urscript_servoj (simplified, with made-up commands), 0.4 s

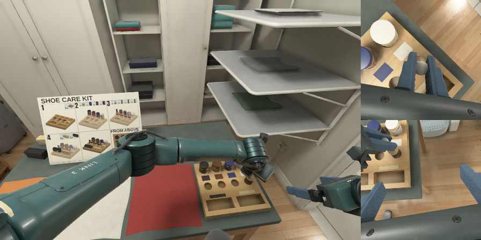R joints 54 86 -74 129 -120 41 -154, 422 -293 1015, 55 27 -79, 45 -89 0, 110. L joints 66 -8 -88 66 -131 62 -140, 501 -177 931, 36 -30 -88, -63 -77 0, 14. Torso joints 498. Base. Head 12 38. Camera 114 18 1438, 77 16 -62, 21 -98 0
right: servoj([0.9430, 1.5084, -1.2837, 2.2473, -2.1007, 0.7116, -2.6855])
right: rq_move(0)
left: servoj([1.1525, -0.1341, -1.5421, 1.1521, -2.2922, 1.0863, -2.4383])
left: rq_move(222)
set_torso([0.498])
set_base([0.000, 0.000, 0.0000])
set_head([0.2086, 0.6632])

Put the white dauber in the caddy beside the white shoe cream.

right: servoj([0.9433, 1.5085, -1.2837, 2.2473, -2.0991, 0.7117, -2.6861])
left: servoj([1.1437, -0.1318, -1.5502, 1.1456, -2.2983, 1.0728, -2.4374])
left: rq_move(233)
